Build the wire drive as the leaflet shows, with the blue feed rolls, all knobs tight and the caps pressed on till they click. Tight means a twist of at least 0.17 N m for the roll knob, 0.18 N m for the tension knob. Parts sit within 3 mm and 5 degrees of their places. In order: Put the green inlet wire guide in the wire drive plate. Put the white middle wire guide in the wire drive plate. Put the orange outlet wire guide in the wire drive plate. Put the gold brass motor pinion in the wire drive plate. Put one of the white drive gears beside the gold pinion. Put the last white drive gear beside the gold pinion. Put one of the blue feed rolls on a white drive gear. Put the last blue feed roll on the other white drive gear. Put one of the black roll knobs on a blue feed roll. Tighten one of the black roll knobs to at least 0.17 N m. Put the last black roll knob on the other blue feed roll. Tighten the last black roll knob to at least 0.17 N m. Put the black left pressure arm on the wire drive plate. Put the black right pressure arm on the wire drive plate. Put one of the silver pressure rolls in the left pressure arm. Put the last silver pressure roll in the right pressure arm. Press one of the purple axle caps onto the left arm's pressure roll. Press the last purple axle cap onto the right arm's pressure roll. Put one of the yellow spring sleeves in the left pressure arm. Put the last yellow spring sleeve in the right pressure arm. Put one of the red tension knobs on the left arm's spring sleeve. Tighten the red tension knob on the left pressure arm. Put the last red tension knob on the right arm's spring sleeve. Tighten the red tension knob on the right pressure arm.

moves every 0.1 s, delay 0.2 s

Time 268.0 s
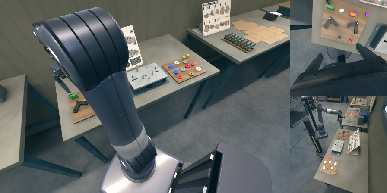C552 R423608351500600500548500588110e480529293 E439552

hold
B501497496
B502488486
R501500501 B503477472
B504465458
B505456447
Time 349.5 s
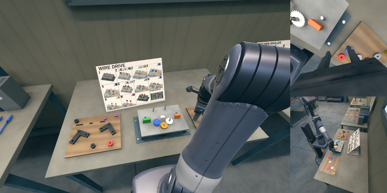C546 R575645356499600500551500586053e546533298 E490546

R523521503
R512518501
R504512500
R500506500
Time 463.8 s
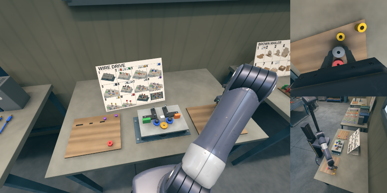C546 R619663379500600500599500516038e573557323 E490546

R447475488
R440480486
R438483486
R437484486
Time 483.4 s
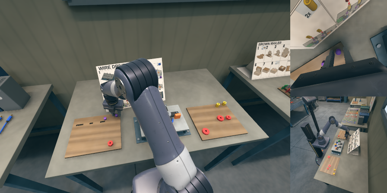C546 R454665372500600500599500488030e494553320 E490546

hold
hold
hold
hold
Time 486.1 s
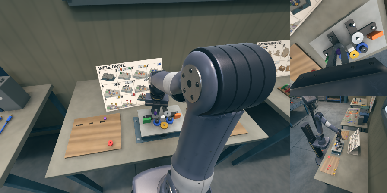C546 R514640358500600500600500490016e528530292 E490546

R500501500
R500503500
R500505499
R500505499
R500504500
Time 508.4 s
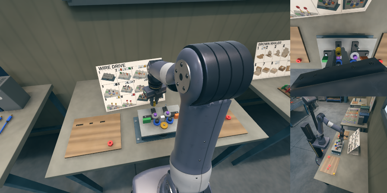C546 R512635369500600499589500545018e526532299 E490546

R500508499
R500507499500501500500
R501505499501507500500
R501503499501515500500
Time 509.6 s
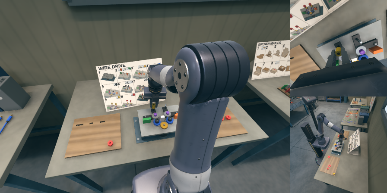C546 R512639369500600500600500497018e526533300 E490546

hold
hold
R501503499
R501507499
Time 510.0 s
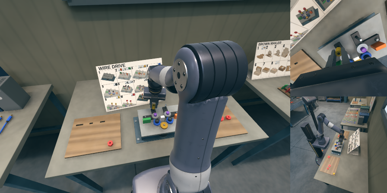C546 R512640369500600500600500490018e526533300 E490546

R500511499
R500512499
R501509499
R501505499
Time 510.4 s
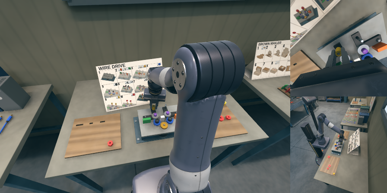C546 R512644369500600501600500491018e525534303 E490546

R500502499
hold
hold
R500501499500500500514
R500501499500500500509
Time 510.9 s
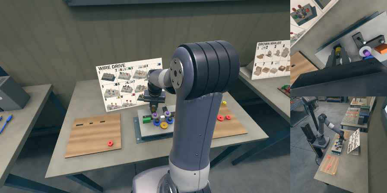C546 R512646369500600500600500491018e525534304 E490546

hold
hold
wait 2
R501493500
R502485500
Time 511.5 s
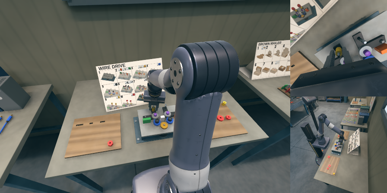C546 R512646369500600500600500491027e525534304 E490546

R508475501
R517468503
R533469506
R547476510
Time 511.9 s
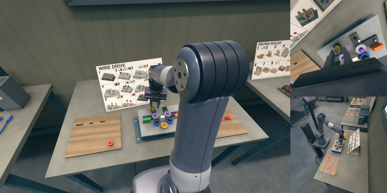C546 R516636369500600500600500491027e527532298 E490546

R556486512
R561495512499500500506
R564503512
R564508512500501499500
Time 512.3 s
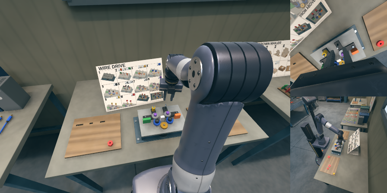C546 R538629374499600500600501491028e534532299 E490546

R563511513
R562513513
R561514513
R561514513
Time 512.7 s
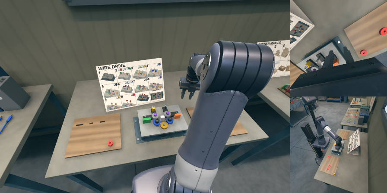C546 R565633380499600500599501490033e544536308 E490546

R561514514
R563513514
R562511513500501499500
R562510513
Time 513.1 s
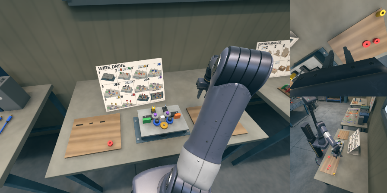C546 R592639386499600500599501490033e557545318 E490546

R561511513
R561513513
R556514512
R549516510
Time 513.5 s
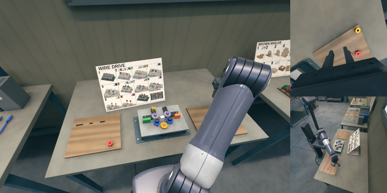C546 R619644391499600499599500489033e572559326 E490546

R536518507
R523520505
R510516503
R503511501
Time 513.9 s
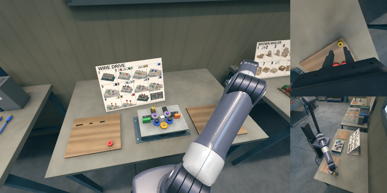C546 R635652395499600499599500489033e582574331 E490546

hold
hold
R499499499
hold
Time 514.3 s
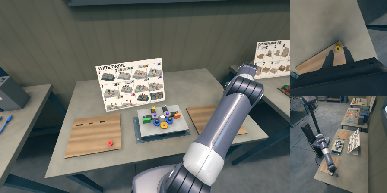C546 R636655395500600500599500489033e583576332 E490546

R499500500
R498505500
R497512499500501500500
R497517499
R499519499
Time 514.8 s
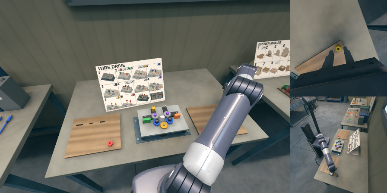C546 R636657395500600500599500488033e583577332 E490546

R500515499
R500508499
hold
R499500499
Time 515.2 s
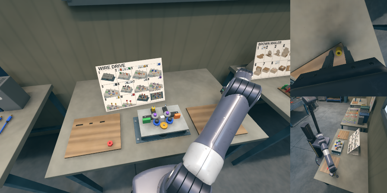C546 R636664395500600499599500488033e584579333 E490546

R499499499501500500467
hold
R500499499500500500500
hold
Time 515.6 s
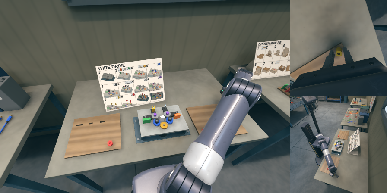C546 R635664395500600500599500488022e584579333 E490546

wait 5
R499499499
R498499499
hold
hold
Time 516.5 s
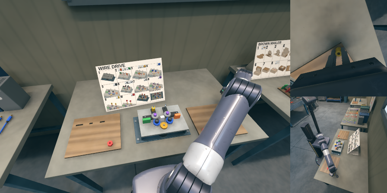C546 R635664395500600500599500488018e584579333 E490546

R499499499
hold
R499498499
R498494499
R495487498
R484481496500499500500
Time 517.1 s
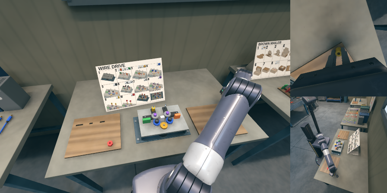C546 R635663395500600500599500488018e584578333 E490546

R470477493500498500500
R455477489500495500500
R445479486500492500500
R441481485500490500500
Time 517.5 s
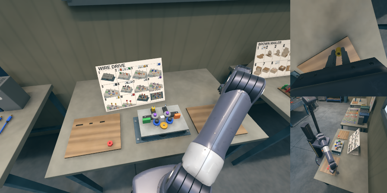C546 R623655392500600500600500492018e576565329 E490546

R439482485500489501500
R440482485499489501500
R441482486499489501500
R440482487500489500500
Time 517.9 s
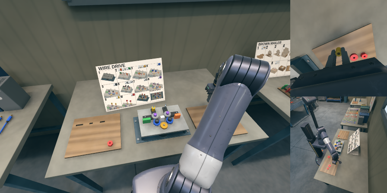C546 R597647386500600500600500507018e561549321 E490546

R440483487500489500500
R441482487500489501500
R441481487499489501500
R440481487499489501500
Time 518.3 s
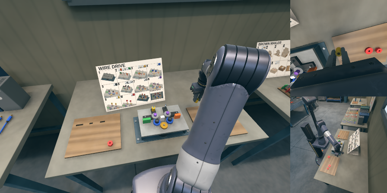C546 R572640381501600500597499524018e547539311 E490546

R440482488500489501500
R444483488500490501500
R448485489500491501500
R455491490499494501500
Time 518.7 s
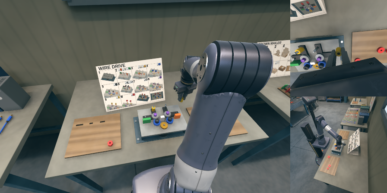C546 R546632375500600500592500539018e536533301 E490546

R463497492499497500500
R477506495
R489512498
R497511500
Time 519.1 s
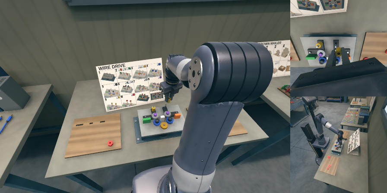C546 R530631372501600500589500545018e532532298 E490546

R500506500
R500503499
hold
hold
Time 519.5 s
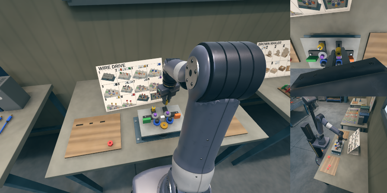C546 R529634372500600499590500544018e531532299 E490546

R501499500
hold
hold
hold
R502500500
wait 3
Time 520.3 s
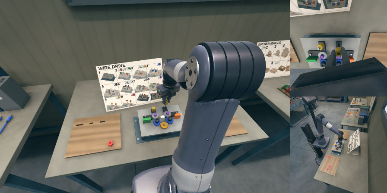C546 R530634372500600499590500545018e531532300 E490546

R500501499
R500504499
R500506499
R500507499
R500507500
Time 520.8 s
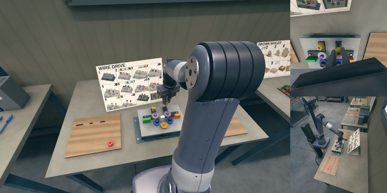C546 R530636372500600499590500544018e531532300 E490546

R500507500500501500500
R500505499500507500500
R501502499501514500500
R501501500501518500500
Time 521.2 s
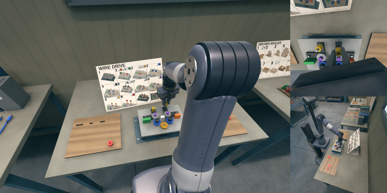C546 R529639372500600499590500543018e531533302 E490546

R501501500500519501500
R500501500500519501500
R500500499500518500500
R500501499500518500500
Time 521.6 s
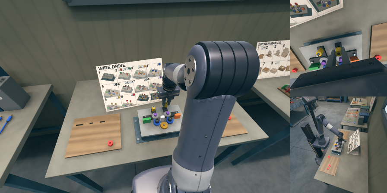C546 R530640372500600500598500517018e531533302 E490546

R500501499500517500500
R501501499500511500500
hold
hold
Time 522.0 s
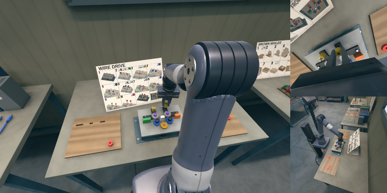C546 R530640372500600500600500492018e531533302 E490546

hold
R500503500
R500507499
R500510499
R501511499
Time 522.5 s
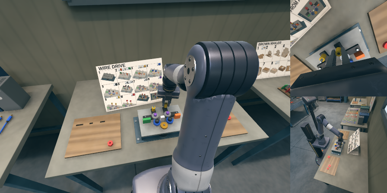C546 R530641372500600500600500491018e531534303 E490546

R501509499
R500506499
hold
hold
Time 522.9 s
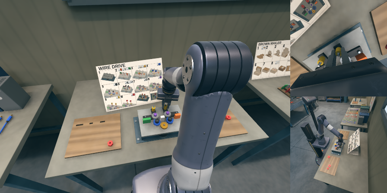C546 R530645372500600500600500491018e531534305 E490546

R500501499500500500514
R500501499500500500508
hold
hold
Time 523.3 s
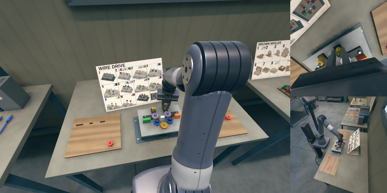C546 R530646372500600500600500491027e531534305 E490546

R501499500
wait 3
R500494500
R500487500
R496479497
R490473494500499500500
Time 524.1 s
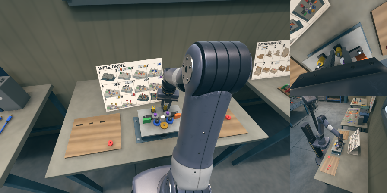C546 R530644372500600500600500491026e531534304 E490546

R478474487500495500500
R465480480500490500517
R456491473499484500500
R452501469499480500500
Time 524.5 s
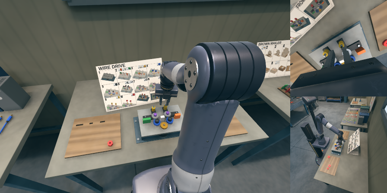C546 R523634368500600500600500496026e529531294 E490546

R451509469500478500500
R451513470500477501500
R451514470499477501500
R450514468499478501500
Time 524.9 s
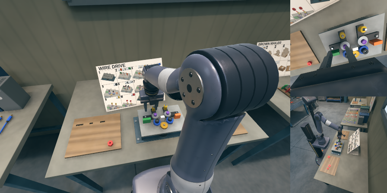C546 R502635355501600500597499525043e525530289 E490546

R449514468500478501500
R449514468500477501500
R451514468500478501500
R452514468499479501500
